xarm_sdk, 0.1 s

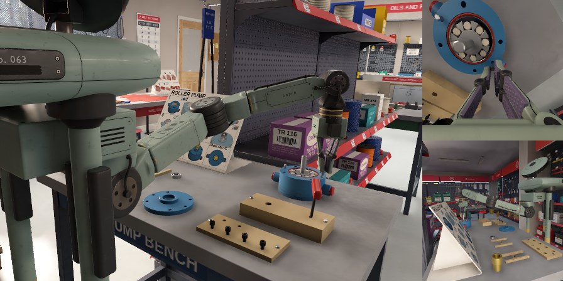R 792 -267 103, 0 0 -100, 67 -74 0, 7. Base. Camera -161 -561 399, 78 58 -24, 61 -79 3
arm.set_servo_cartesian([792.2, -267.3, 102.9, 179.8, -0.1, 42.0])
arm.set_gripper_position(47)
base.move(0.0, 0.0, 0.0)

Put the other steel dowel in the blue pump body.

arm.set_servo_cartesian([792.8, -266.5, 100.9, 179.8, 0.0, 42.0])
arm.set_gripper_position(0)
